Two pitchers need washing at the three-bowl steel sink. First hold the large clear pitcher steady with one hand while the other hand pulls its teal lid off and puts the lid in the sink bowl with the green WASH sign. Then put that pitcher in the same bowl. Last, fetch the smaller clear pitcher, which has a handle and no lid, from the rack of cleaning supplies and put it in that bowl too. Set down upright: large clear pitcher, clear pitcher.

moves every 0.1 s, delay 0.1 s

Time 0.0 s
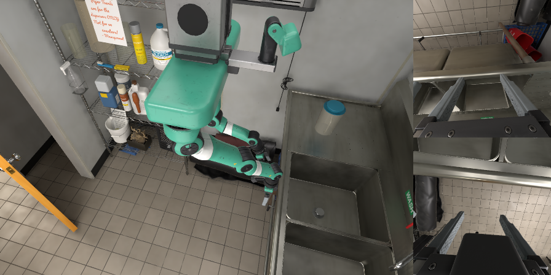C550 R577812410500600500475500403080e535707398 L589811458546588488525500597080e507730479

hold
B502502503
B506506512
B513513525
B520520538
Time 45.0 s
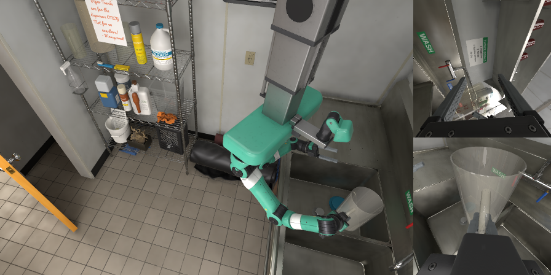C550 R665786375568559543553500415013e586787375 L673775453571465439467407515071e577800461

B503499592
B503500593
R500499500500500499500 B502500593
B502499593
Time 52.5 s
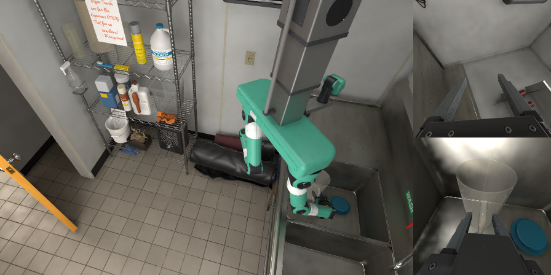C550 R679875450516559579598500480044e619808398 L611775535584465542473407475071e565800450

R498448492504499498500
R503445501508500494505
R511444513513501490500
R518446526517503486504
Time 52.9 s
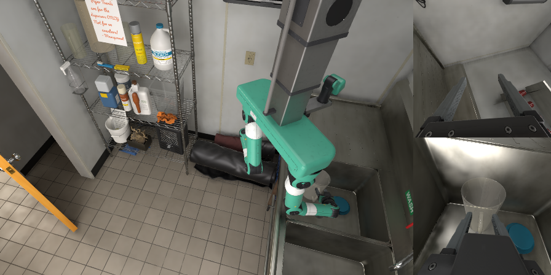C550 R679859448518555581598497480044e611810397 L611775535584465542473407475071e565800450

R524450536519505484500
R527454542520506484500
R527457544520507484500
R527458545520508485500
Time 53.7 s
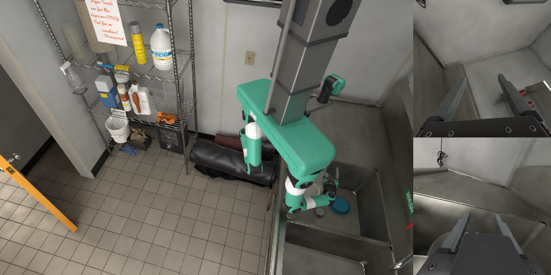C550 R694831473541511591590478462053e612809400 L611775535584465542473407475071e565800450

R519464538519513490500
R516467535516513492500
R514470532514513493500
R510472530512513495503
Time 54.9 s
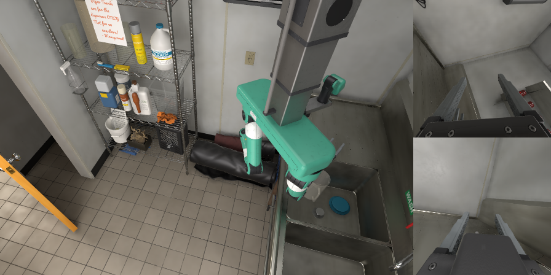C550 R702802500569469566565486425057e619806416 L611775535584465542473407475071e565800450

R494464518507511500500
R492462517506512501504
R491462517506512502500
R489460516505512504500
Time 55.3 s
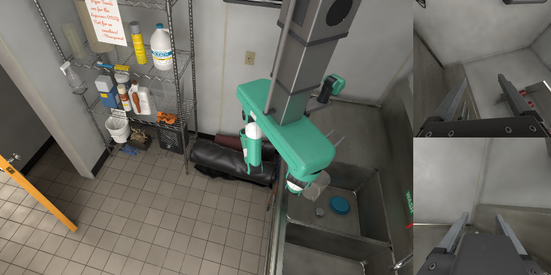C550 R700791506576465555556491417061e618804422 L611775535584465542473407475071e565800450

R488459516504512506500
R486457516503512508503
R483456517502511510500
R480453517500511512500
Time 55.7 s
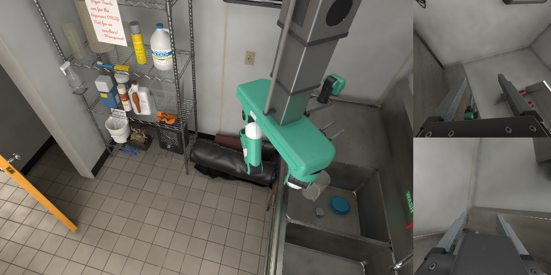C550 R696778510584467542545499410064e616802429 L611775535584465542473407475071e565800450

R477450517499510514500
R474446515497510516503
R471444514495509518500
R469442510493507521500
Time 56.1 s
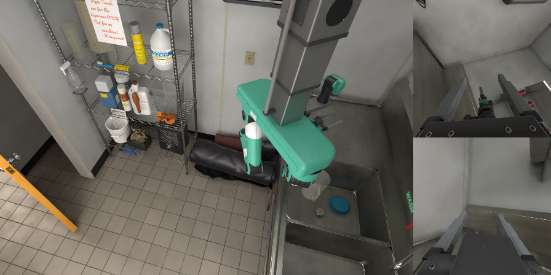C550 R689762515592480532534504406067e614796439 L611775535584465542473407475071e565800450

R467442506492505523500
R466442501491504524503
R466443497491503524500
R466442493491502524500
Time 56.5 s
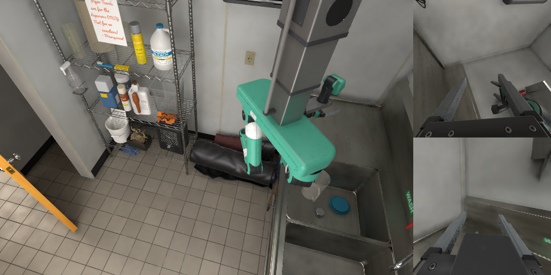C550 R679744517596505527527503404070e611783454 L611775535584464542473407475071e565800450

R465441491491500523500
R470450492492499519500
R480467495495499513500
R490485497497499507505
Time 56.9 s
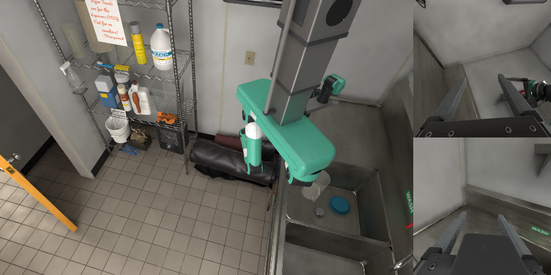C550 R669727514592529525526500404070e607762468 L611775535584464542473407475071e565800450

hold
hold
R500499500500500500497
hold
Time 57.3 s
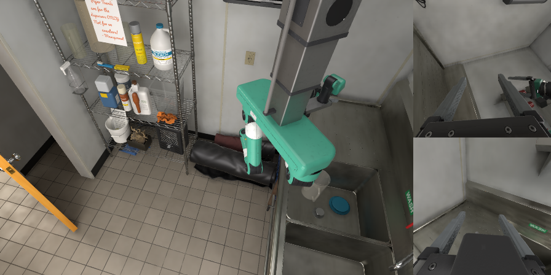C550 R667725514591533525527500404075e607756470 L611775535584465542473407475071e565800450

hold
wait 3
B498501502
B494505507
B487510515
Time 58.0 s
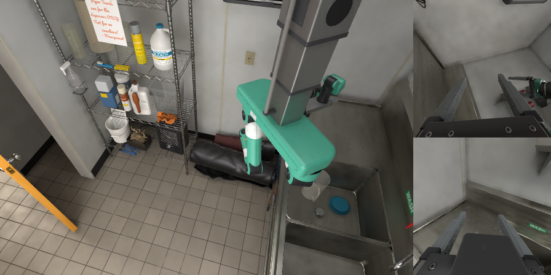C550 R667724514591533526527500404072e607756470 L611775535584465542473407475071e565800450

B480515525
B472520534
B465525542
B459529548
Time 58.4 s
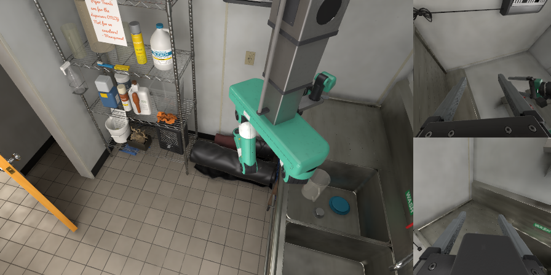C550 R657724520590533530532500405072e596756474 L600775538581464546474407474071e556800451

B453533555
B448536561
B444538566
B441540569
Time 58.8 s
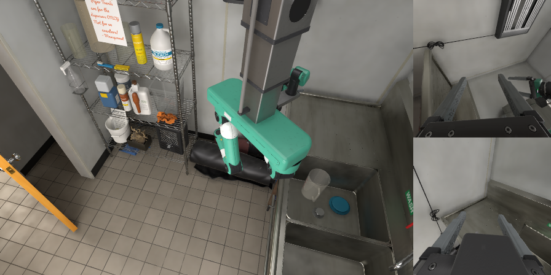C550 R620724535584533544546500411072e570756479 L560775544573465558479407470071e533800451

B439541572
B437542574
B436543575
B437543574
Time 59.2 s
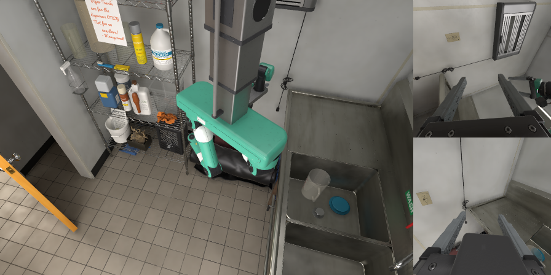C550 R572724546573533559563500422072e534756481 L511775543560465572485407466071e504800446

B438542573
B441540570
B444538566
B448535561
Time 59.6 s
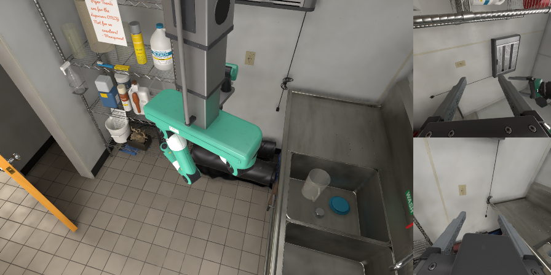C550 R521724546560533573577500437072e497756475 L463775531544465582492407464071e475800435

B453533556
B459529549
B465525542
B471521534
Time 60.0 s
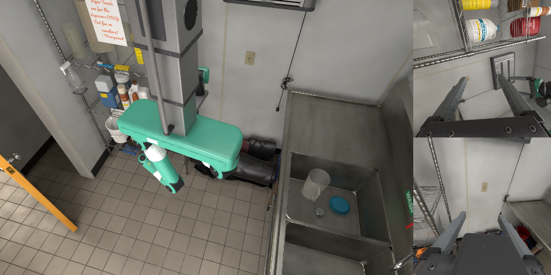C550 R486724540549533581586500449072e470756465 L430775517532465588498407464071e454800422

B479516526
R501500501 B486511517
B494505509
B501503505
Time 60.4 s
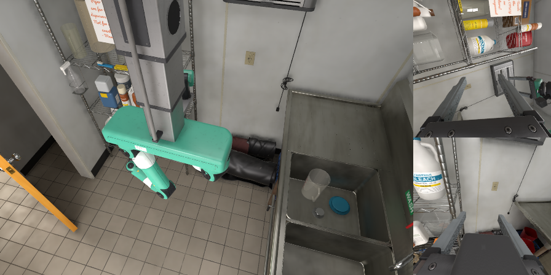C550 R463724534541533585590500457072e457756459 L410775505524465591501407463071e445800415

B508505508
B514511516
B521517524
B527522532
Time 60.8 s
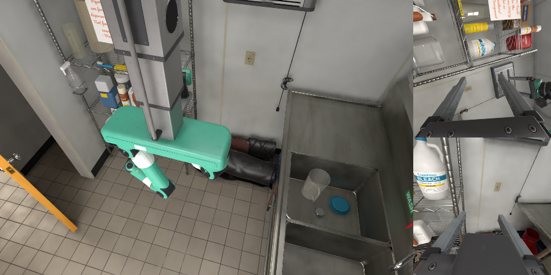C550 R460724536538533586591500459072e455756462 L407775507521465591502407463071e444800417

B533527538
B538532545
B543536551
B547540556
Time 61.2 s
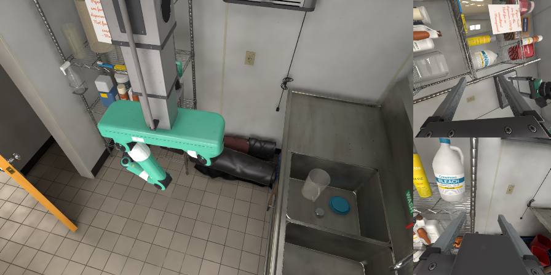C550 R442725551530533590595500469072e444756476 L393775516512465593506407464071e438800430

B550543560
B553546563
B555548566
B557550569
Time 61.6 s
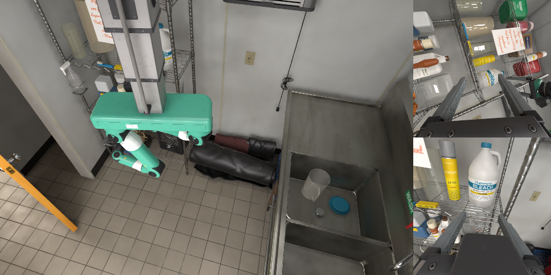C550 R410724570515533593599500485072e425756496 L367775527497465593511407465071e426800450

B558551570
B559551570
B558550569
B556549568
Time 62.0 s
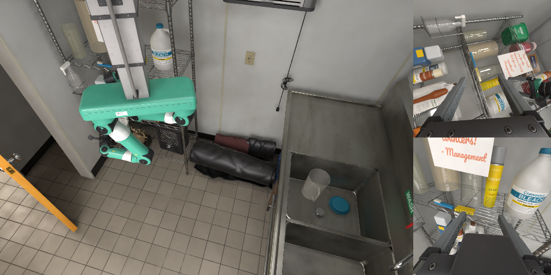C550 R374724583499533594600500501072e397756516 L339775534481465592517407468071e407800471

B554547565
B552545562
B549542558
B545538553
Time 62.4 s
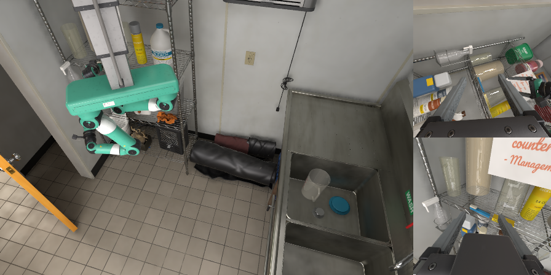C550 R332724591481533593598500520072e369756529 L307775537464465586523407471071e387800487

B540533548
B535529542
B530524535
B524519527
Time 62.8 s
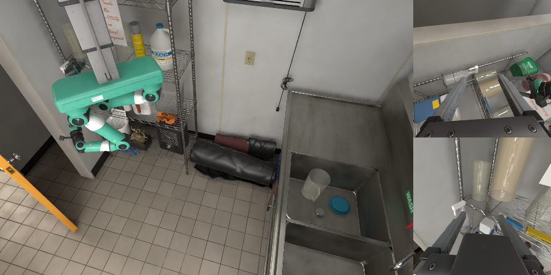C550 R296724592467533588594500535072e346756535 L280775534451465580527407475071e369800496

B518514520
B511509513
hold
hold
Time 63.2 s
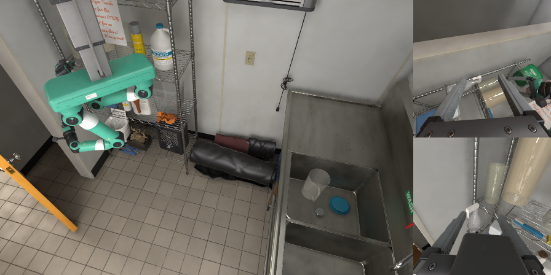C550 R282724591461533586591500541072e335756537 L269775532446465576529407477071e361800499

hold
hold
hold
hold
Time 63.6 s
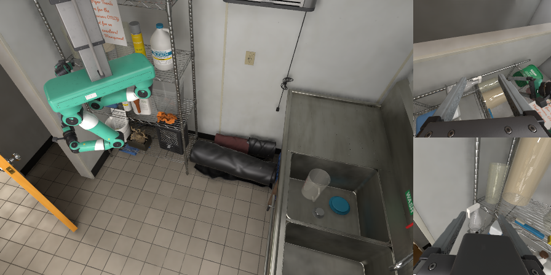C550 R282724591461533586591500541072e335756537 L270775531446465576529407477071e361800499

R500500504
R498497522499500500500
R496494544498501499500
R495492562497501499500
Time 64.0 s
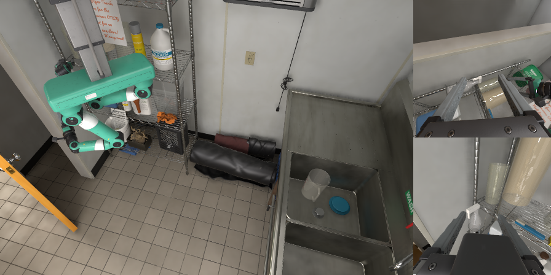C550 R282724593461533586591500541072e335756538 L270775531446465576529407477071e361800499

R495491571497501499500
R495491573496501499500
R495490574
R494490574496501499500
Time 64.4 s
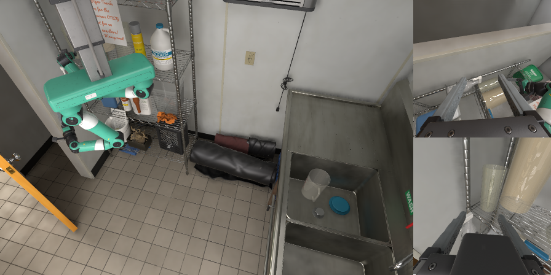C550 R280722614463537585592500540072e334750553 L270775531446465576529407477071e361800500

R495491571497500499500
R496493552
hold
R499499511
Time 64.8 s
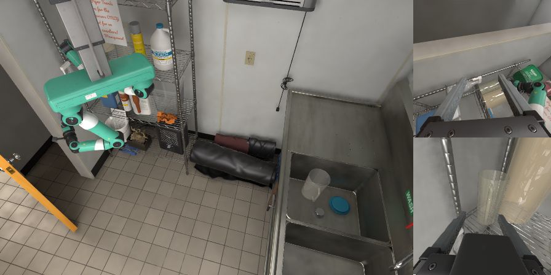C550 R278719634464540584592500539072e336740567 L270775532446465576529407477071e361800500

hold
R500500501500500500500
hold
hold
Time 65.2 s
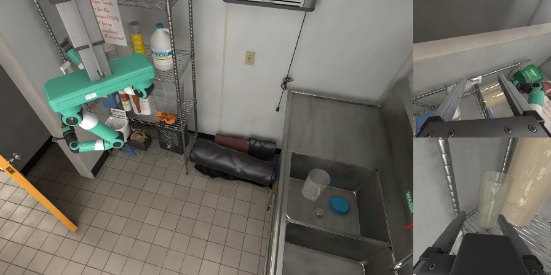C550 R278719636464540584592500539072e337739569 L270775531446465576529407477071e361800499

hold
R504507514500506500500
R508514527500512500488
R508519537500513500500
R504519538500510500476
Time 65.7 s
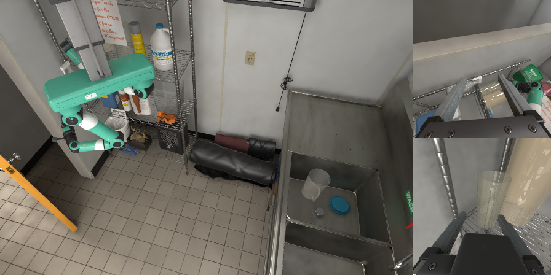C550 R279720639468540586594500535072e337738570 L270775531446465576529407477071e361800499

R499517535
R495515532
R495510523500501500500
hold
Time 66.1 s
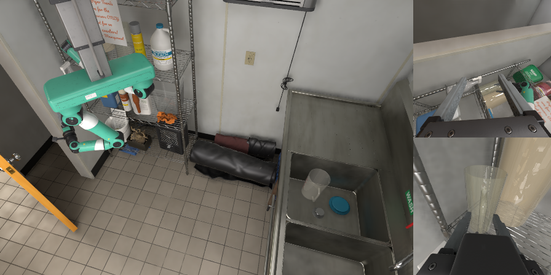C550 R279726650476540588596500527048e339735574 L270775531446465576529407477071e361800499

R498502505
R499501501500500501460
R499500500500500501460
R500500500500500500460
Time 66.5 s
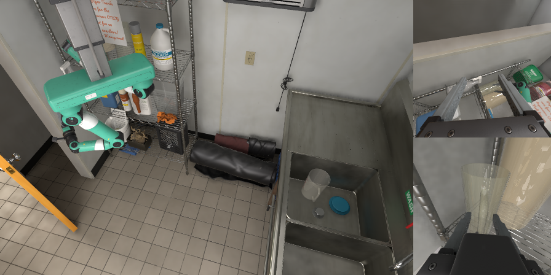C550 R278727653476540588597500526048e339732575 L270775531446465576529407477071e361800499

R500500500500500500467
hold
hold
R500499500
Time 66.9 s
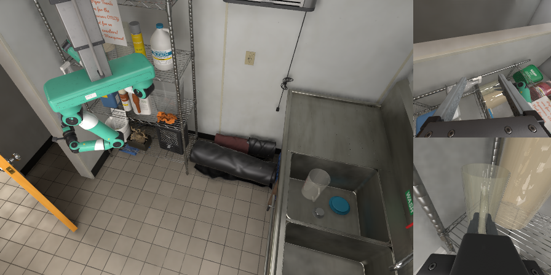C550 R278727654476540588597500526014e339732575 L270775531446465576529407477071e361800499

R500494500
R500488500
R500482500
R500480500
R500484500
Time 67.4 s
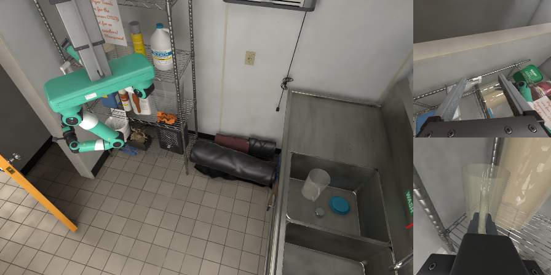C550 R278725653476541588597500526014e339729575 L270775531446465576529407477071e361800499

hold
hold
hold
hold
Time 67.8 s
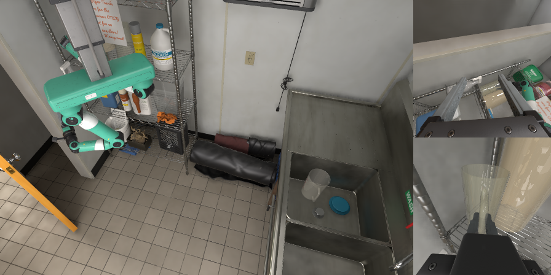C550 R278721653476541588597500526014e340725575 L270775531446465576529407477071e361800499

R500499482
R501499463
R501500445
R503500439501500500500
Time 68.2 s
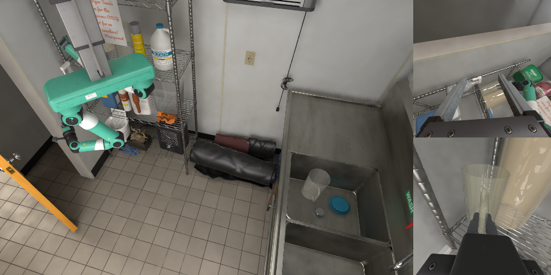C550 R278721648476541588596500526014e339728573 L270775531446465576529407477071e361800499

R504500437
R504500437
R503501436
R503501436
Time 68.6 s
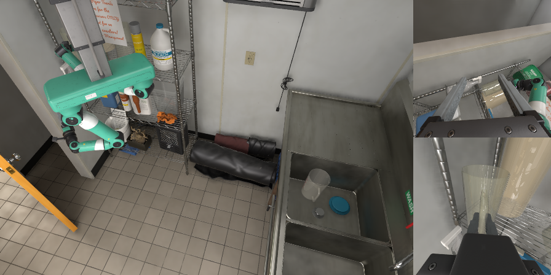C550 R280721628475540588596500527014e335738563 L270775531446465576529407477071e361800499

R503500436
R503500436
R503500436
R503500439
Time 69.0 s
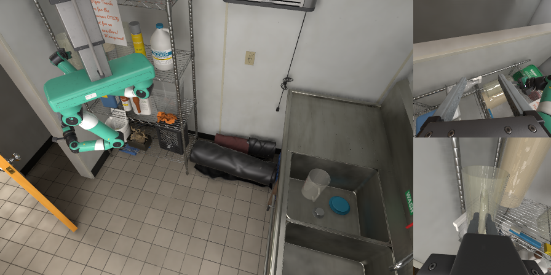C550 R281721611476540588596500526014e332742551 L270775531446465576529407477071e361800499

R503500455
R502500474
hold
hold
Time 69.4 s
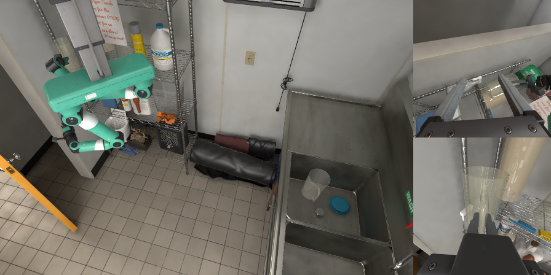C550 R282721595476540588596500526014e332743540 L270775531446465576529407477071e361800499

hold
hold
B499500500
B496498499
B490494496
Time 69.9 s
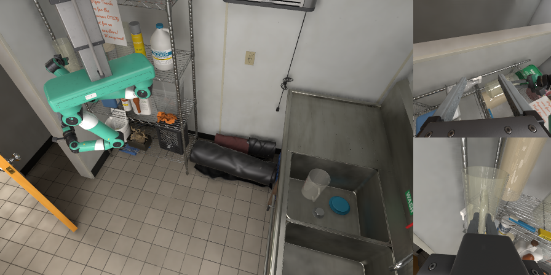C550 R282721595476540588596500526014e332743540 L270775531446465576529407477071e361800499

B481490493
R501500499 B473486491
B465482489
B458479487
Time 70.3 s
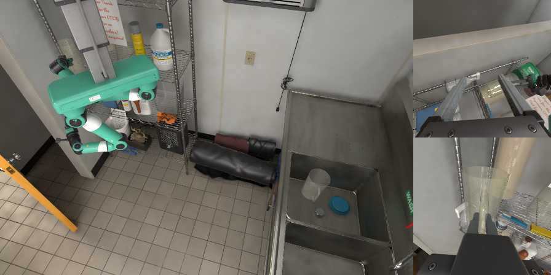C550 R291721592478540589597500524014e339743537 L278775529447465577528407477071e367800496

B452475484
B446473482
B442470480
B437469479
